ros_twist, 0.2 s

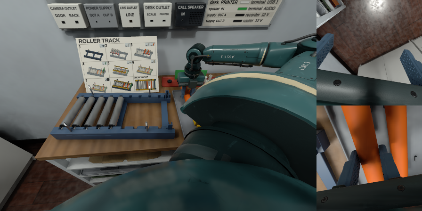R 269 -504 63, 0 0 -100, -71 -71 0, 31. L 433 341 256, 0 0 -100, 0 100 0, 110. Base. Head -50 45. Camera 82 -62 453, 46 -53 -71, -76 -65 0

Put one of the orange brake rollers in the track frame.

right_twist: {linear: {x: 0.044, y: 0.069, z: 0.218}, angular: {x: 0.00, y: -0.01, z: -0.02}}
right_gripper: {position: 0.019}
left_twist: {linear: {x: 0.000, y: 0.000, z: 0.000}, angular: {x: 0.00, y: 0.00, z: 0.00}}
left_gripper: {position: 0.110}
cmd_vel: {linear: {x: 0.000, y: 0.000}, angular: {z: 0.00}}
head: {pan: 0.00, tilt: 0.00}
